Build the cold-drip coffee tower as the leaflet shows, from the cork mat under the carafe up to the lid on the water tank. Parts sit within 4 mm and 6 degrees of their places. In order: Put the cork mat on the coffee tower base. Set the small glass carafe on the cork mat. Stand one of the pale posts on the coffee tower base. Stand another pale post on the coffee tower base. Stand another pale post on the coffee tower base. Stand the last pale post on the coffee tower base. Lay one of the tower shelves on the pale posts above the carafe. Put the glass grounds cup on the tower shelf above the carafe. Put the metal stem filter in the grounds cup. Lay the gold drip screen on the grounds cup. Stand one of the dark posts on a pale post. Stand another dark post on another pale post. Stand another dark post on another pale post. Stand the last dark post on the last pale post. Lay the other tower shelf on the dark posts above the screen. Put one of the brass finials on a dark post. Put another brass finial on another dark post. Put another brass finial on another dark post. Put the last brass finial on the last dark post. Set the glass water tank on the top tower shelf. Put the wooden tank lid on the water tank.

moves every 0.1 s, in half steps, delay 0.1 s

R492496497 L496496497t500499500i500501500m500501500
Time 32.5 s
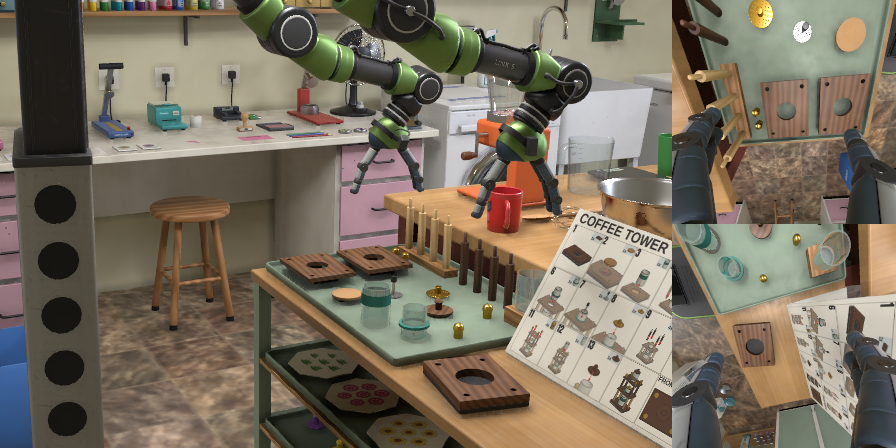C516 R583607664500600500596500527126t500425646i512574647m488574647e523520640 L535626778500600500404500473126t500575645i512426647m488426647e478539748

R495496493500502500500 L496498497t500491500i500509500m500509500
R496498489500504498500 L496498497502498498500t500488500i500512500m500512500
R499502482500510498500 L496500499503494496500t500489500i500511500m500511500
R500508474501516496500 L496500499505492497500t500489500i500511500m500511500
R504512462503522494500 L496498499507488495500t500497500i500502500m500502500
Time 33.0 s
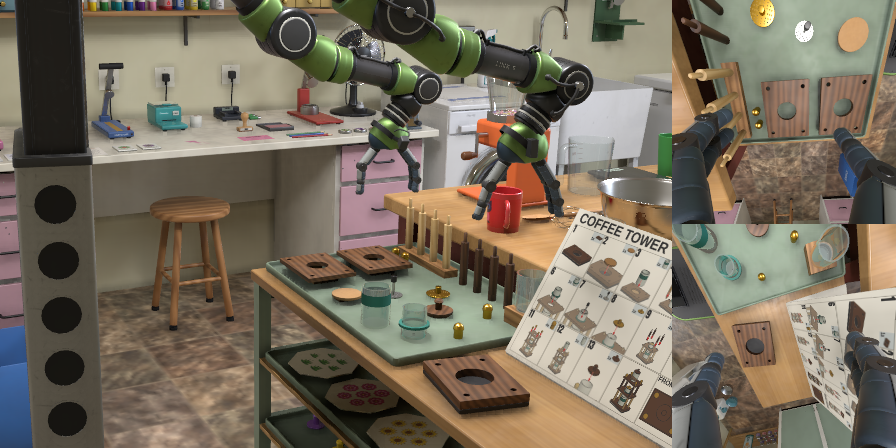C516 R584607662500600500597500523126t500425646i512574647m488574647e523521640 L535626779501600500404501472106t500562646i512439647m488439647e477540748

R506516450501530494500 L496498499509484493500t500489501i500508501m500508501
R510520439503536492500 L494496501509480491500t500498500i500499500m500499500
R511522431501542492500 L493498503509476491500t500491500i500507500m500507500
R507524428503544492500 L493498503510474489500t500501499i500501499m500501499
R507520430503546494500 L492498501510474489500t500494500i500505500m500505500
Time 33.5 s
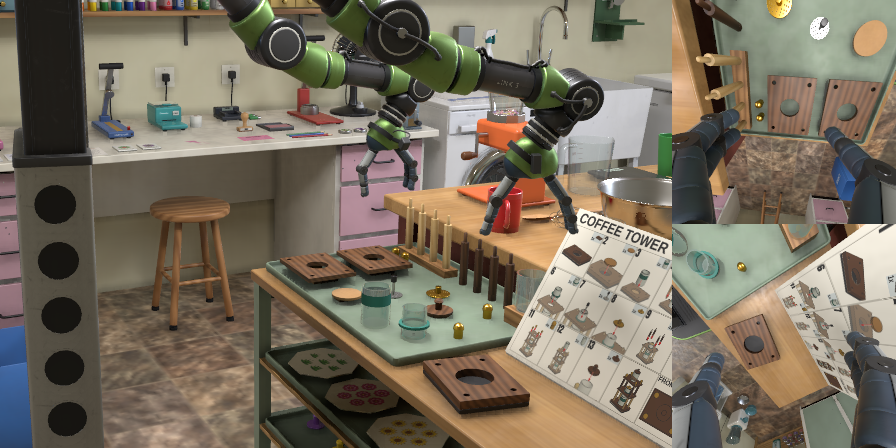C516 R587612651505600500600495498126t500425646i512574647m488574647e521528631 L534626779505600507409508459089t500552646i512446647m488446647e472545746

R505518432503546494500 L490498500509474491500t500503500i500499500m500499500
R503514430503546494500 L490498500509474491500t500503500
R499514429503546496500 L488498500509474491500
R495516430503546496500 L488498500509474491500
R493518432503546496500 L486498498508472491500
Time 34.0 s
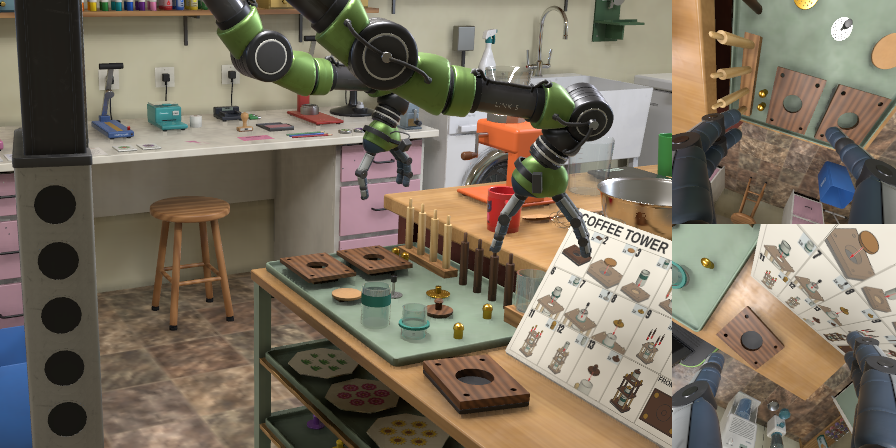C516 R588616635509600500593492464126t500425646i512574647m488574647e517536621 L533626780510598516420517443091t500555646i512446647m488446647e466550743

R488518433504546499500 L486498498508472491500
R486516433504546499500 L486498496506472491500
R484514435506546499500 L485498495505472493500
R484512435506546501500 L483498495505472493500
R482510436506546501500 L482498497505472493500
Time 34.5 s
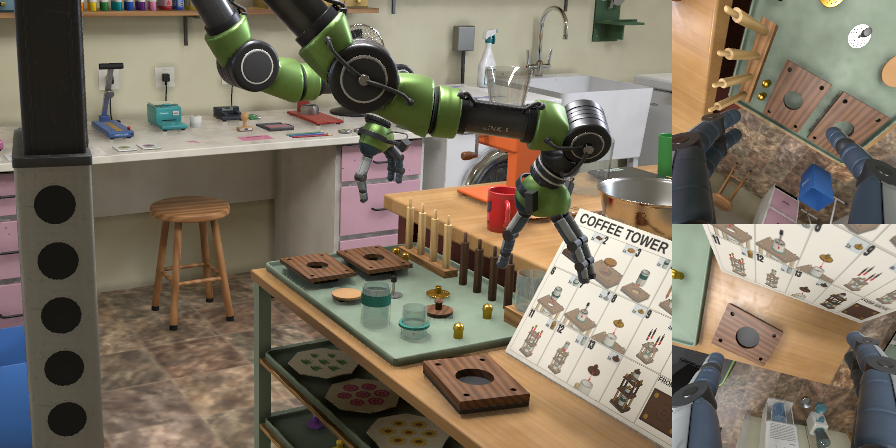C516 R586620621510600500575493434126t500425646i512574647m488574647e510543612 L530626780511597524435525428092t500555646i512446647m488446647e459555740

R478508438506546503500 L480500497505472493500
R476506437506544501500 L481500495503472492500
R473506439508544503500 L479500493503472492500
R473504443508544503500 L479498491501472492500
R472504449510546504500 L477500490501472492500
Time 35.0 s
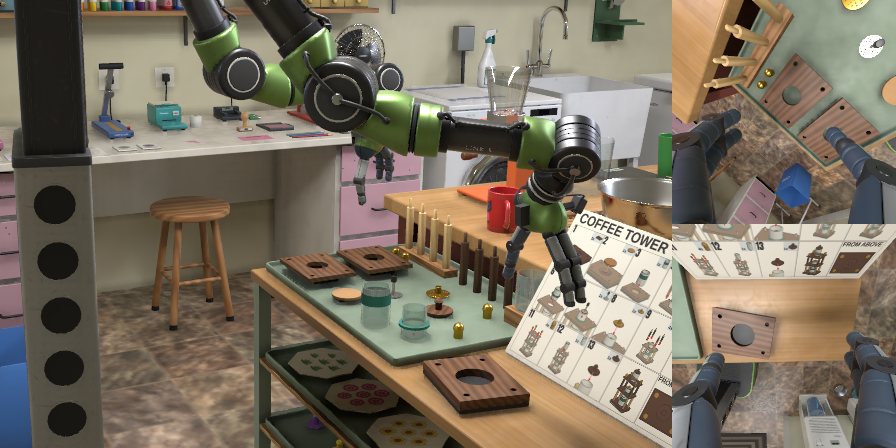C516 R582622607508600502548498412126t500425646i512574647m488574647e502549604 L526626779511595529453531417092t500555646i512446647m488446647e453559737

R467504452510546504500 L477500490501472494500
R467504454512544504500 L475500492501472494500
R465502456511544506500 L475500490499472494500
R467498456513542506500 L473500490499472494500
R466494458513542506500 L476500488499472494500
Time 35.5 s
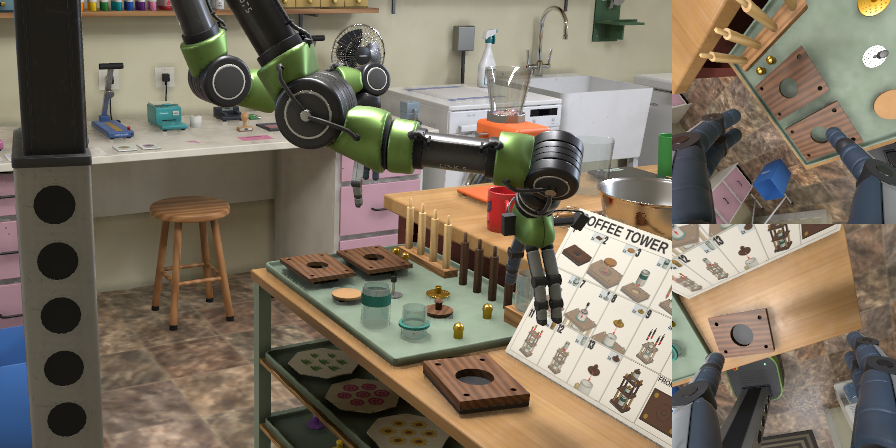C516 R575623597506600508516507401126t500425646i512574647m488574647e493554599 L522626776509595531474533409092t500555646i512446647m488446647e446562734

R464492460513542506500 L474500486499472494500
R461490463515542505500 L475500482497472493500
R461488465515542505500 L475498480497472495500
R459488467517542505500 L475498480495472495500
R458486469517540507500 L475498480495472495500
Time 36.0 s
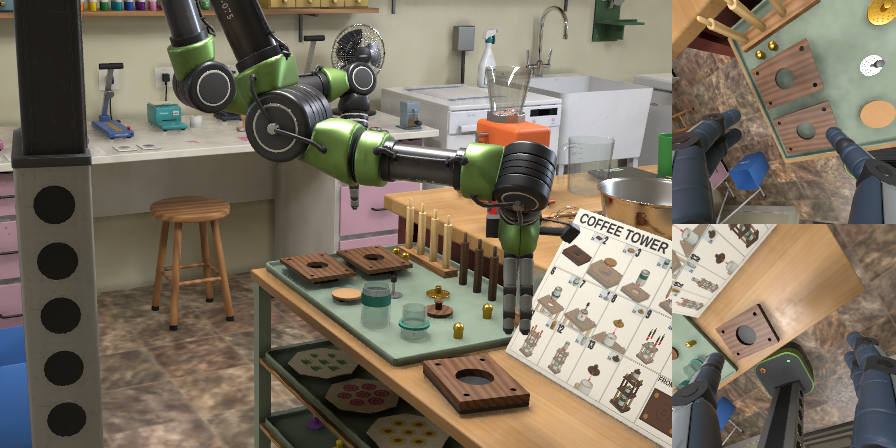C516 R568621589505598517484518403126t500425646i512574647m488574647e484559596 L516626773506595532495532405092t500555646i512446647m488446647e439564731

R458486473519540507500 L473500477495472495500
R457482475519538507500 L471498477495472495500
R457480477519538505500 L470500475493472495500
R457478479521538505500 L470500475493472495500
R458478483521538505500 L470500475493472495500
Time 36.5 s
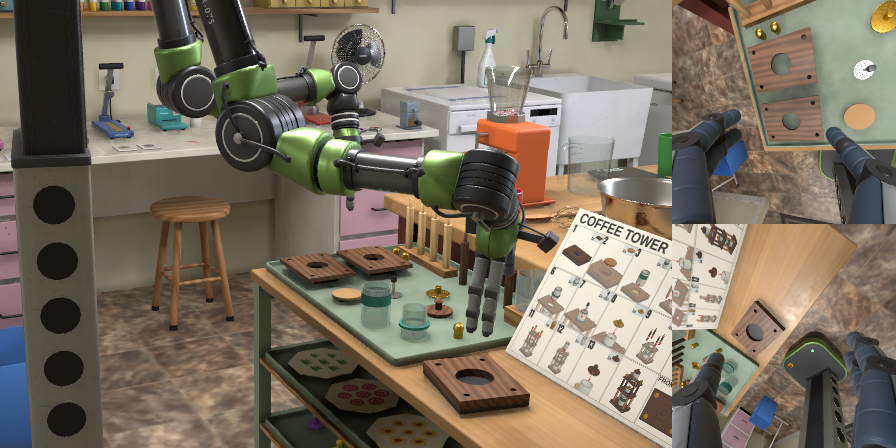C516 R559618583508595530455530416126t500425646i512574647m488574647e474562596 L511626767503596528517527405092t500555646i512446647m488446647e432566727

R460476485523536506500 L470498475492472497500
R459474487524536504500 L472492473490474496500
R457472491526534504500 L472488473490474496500
R459468493526534504500 L472484471488474496500
R459464493526534504500 L471482469488474496500
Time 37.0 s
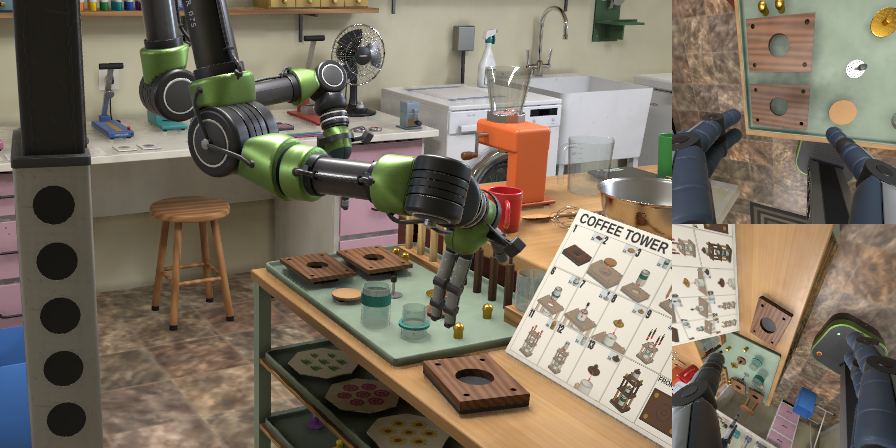C516 R550612580514589544433541438126t500425646i512574647m488574647e464565599 L505625761500597522536521409092t500555646i512446647m488446647e424567723

R458460495526532502500 L473478465488474496500
R460458496526532502500 L473476465488474496500
R460456496528530500500 L473476467488474496500
R460454498528530500500 L473476467486474498500
R460454498530528501500 L473476467486474498500
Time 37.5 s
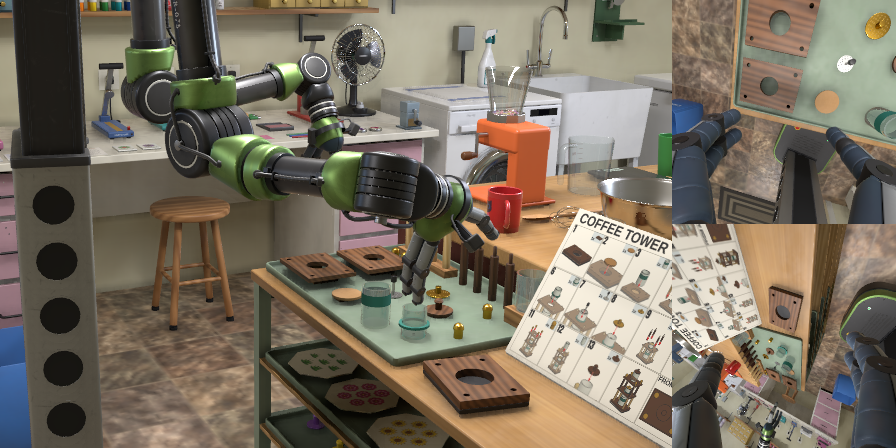C516 R542603579525579556420550466126t500425646i512574647m488574647e455567604 L499620754499599514554512417092t500555646i512446647m488446647e416568718

R464454498528528500500 L475476468486476498500
R466454499529524498500 L477476468486478498500
R470456499525520498500 L480478473488482498500
R476462498521516497500 L483480477488484498500
R482472499514512498500 L487486482492488499500
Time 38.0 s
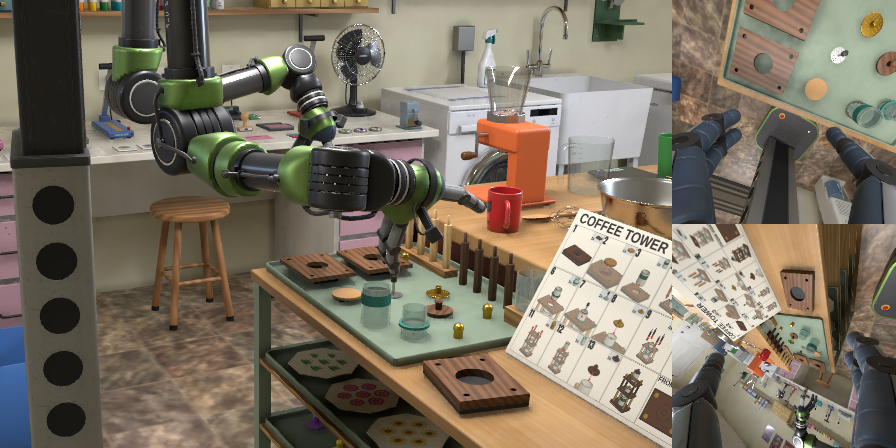C516 R535593579537566565417554492126t500425646i512574647m488574647e448568610 L494615747499600504568503427092t500555646i512446647m488446647e410567714

R488480500510508500500 L490490488494492499500
R492488501 L493494493
R496494501502502500500
hold
hold
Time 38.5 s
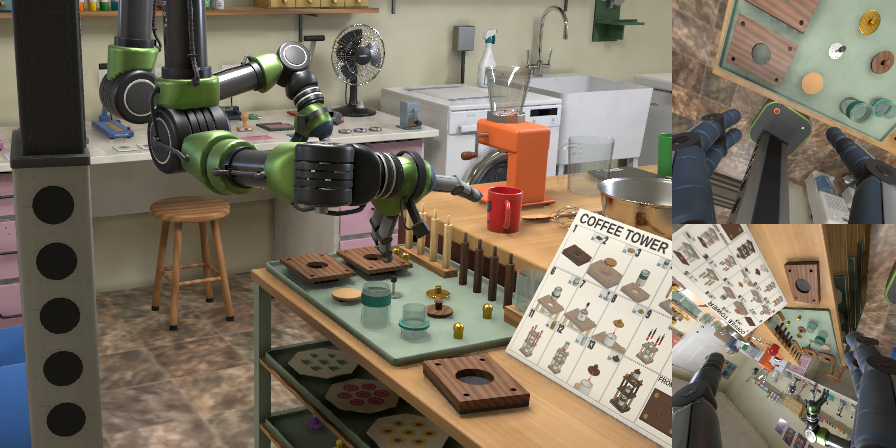C516 R533590579541562567416555499126t500425646i512574647m488574647e447568612 L493613744500600500571500430092t500555646i512446647m488446647e407567713

hold
hold
R496498501
R494498501 L496498501
hold
hold
R498498500
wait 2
B504496500
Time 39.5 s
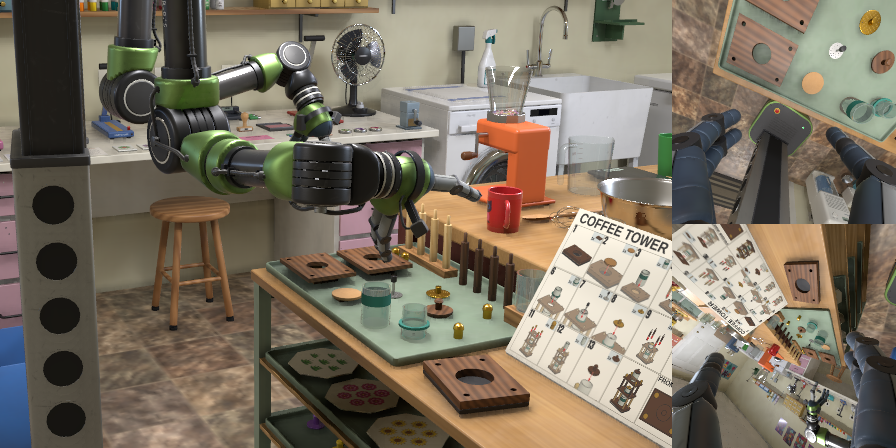C516 R533590579541562567416555499126t500425646i512574647m488574647e446568612 L493613744500600500571500430092t500555646i512446647m488446647e407567713

B514488500
B525477501
B532470501
B533470501
B527476501
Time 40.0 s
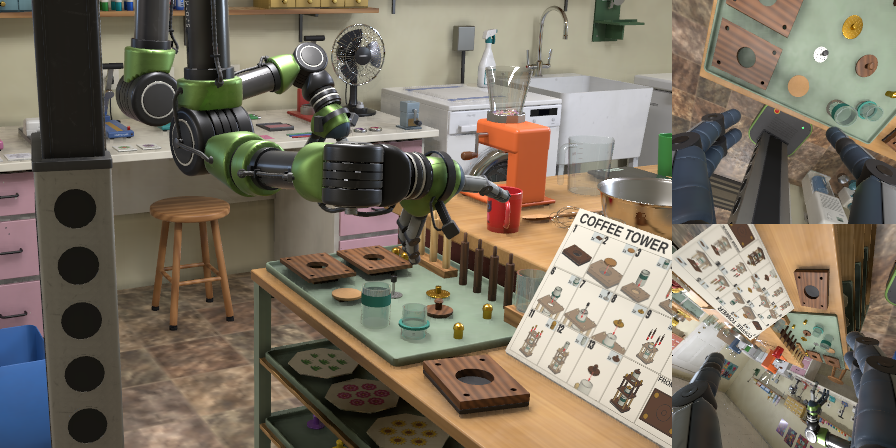C516 R545589573541562567417555499126t500425646i512574647m488574647e457568607 L505613738500600500571500430092t500555646i512446647m488446647e418567707

B515486500
hold
hold
hold
hold
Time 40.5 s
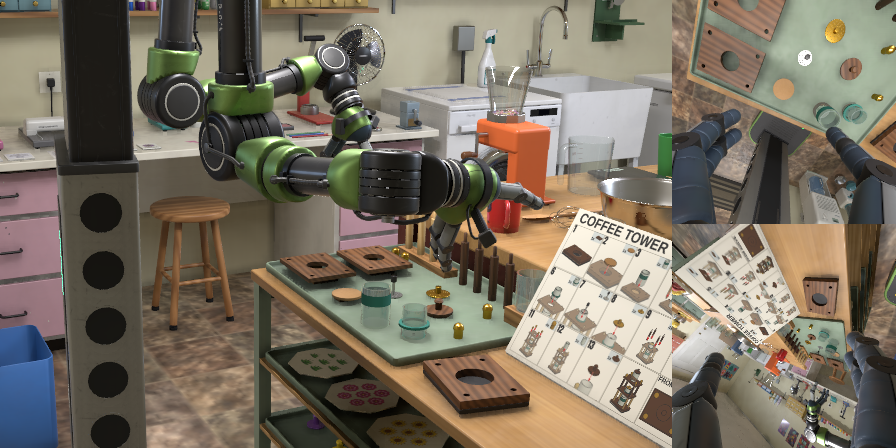C516 R552589570541562567417555499126t500425646i512574647m488574647e466568603 L511613735500600500571500430092t500555646i512446647m488446647e426567702

hold
hold
hold
hold
hold
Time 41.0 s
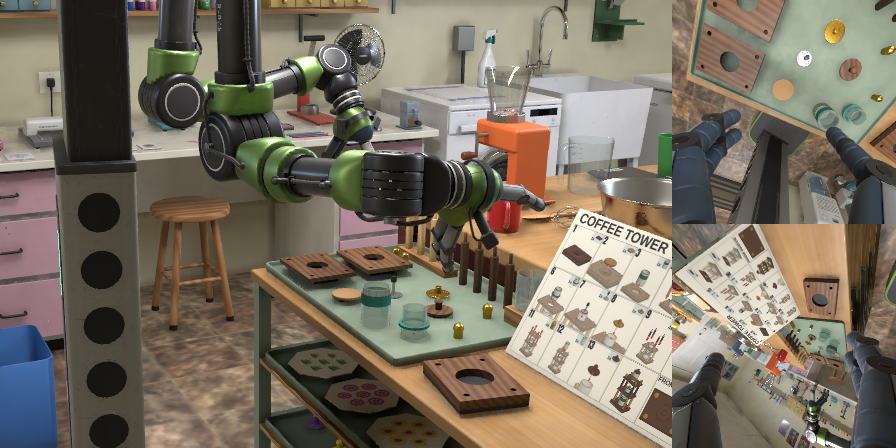C516 R554590569540562567416555499126t500425646i512574647m488574647e466568602 L513613734499600500571501430092t500555646i512446647m488446647e427567703

hold
hold
hold
R502502498
R500510498e500510500 L500508498e500510500
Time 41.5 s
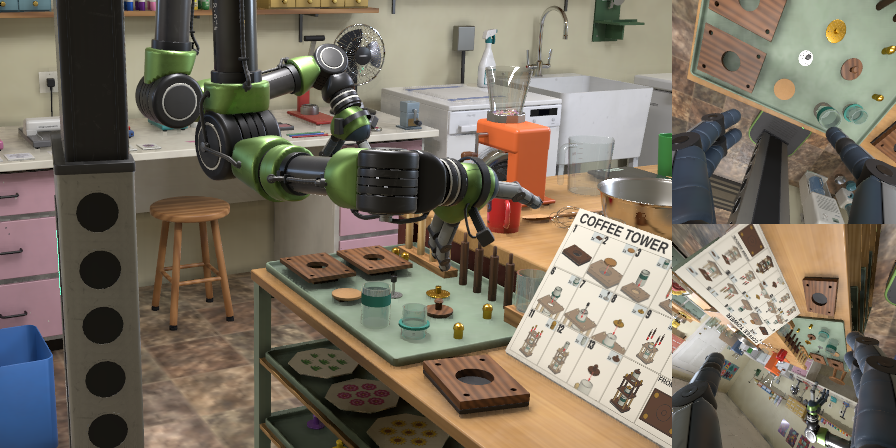C516 R552590570540562567416555499126t500425646i512574647m488574647e466568602 L512613735500600500571500430092t500555646i512446647m488446647e426567703

R498522500e500524500 L498522500e500524500
R496538501e500540500 L496540501e500540500
R496552501e500548502 L496554501e498548500
R496562501e500552500 L496564501e498552500
R498560502e500552500 L498560500e498552500
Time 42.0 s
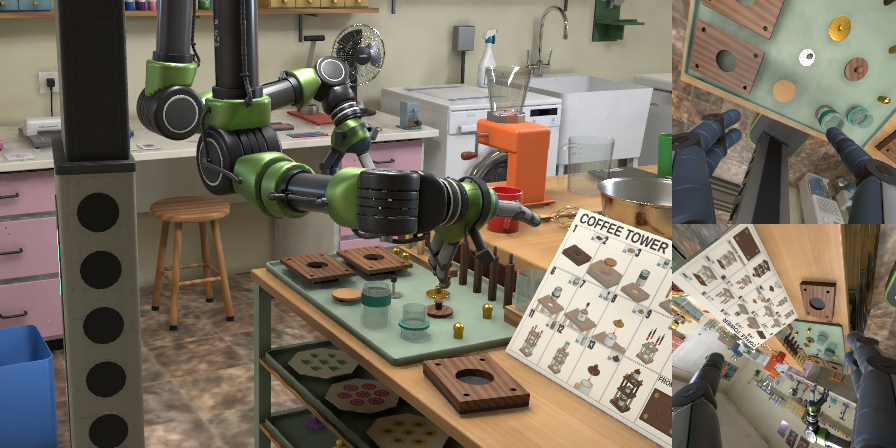C516 R553597570540562567416555499126t500425646i512574647m488574647e466573602 L512621735500600500571500430092t500555646i512446647m488446647e426573703

R498554500e500552500 L498554500e500552500
R498548500e500552500 L498548500e500552500
R498550500e500552500 L498552500e500552500
R498550500e500552500 L498550500e500552500
R498550502e500552500 L498550500e500552500
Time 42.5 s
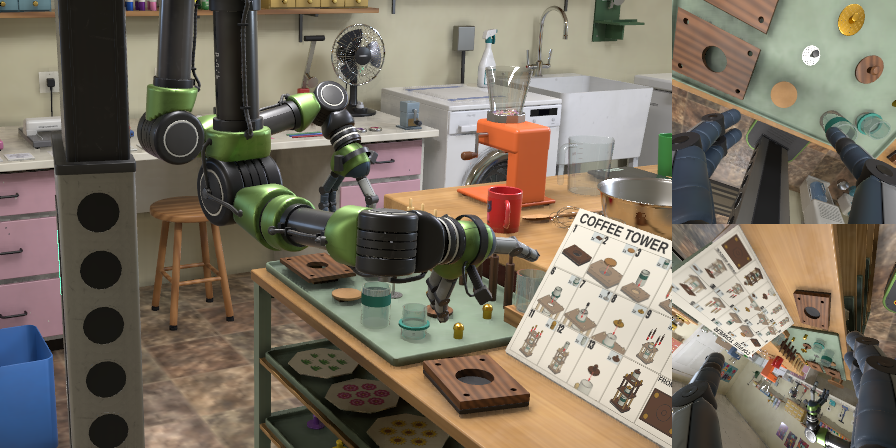C516 R553610570540562567416555499126t500425646i512574647m488574647e466585602 L512633735500600500571500430092t500555646i512446647m488446647e426584703

R498550500e500552500 L498550502e500552500
R498550500e500552500 L498550502e500552500
R498546500e500552500 L498546502e500552500
R498534500e500550500 L498536500e502550500
R498520502 L498520500
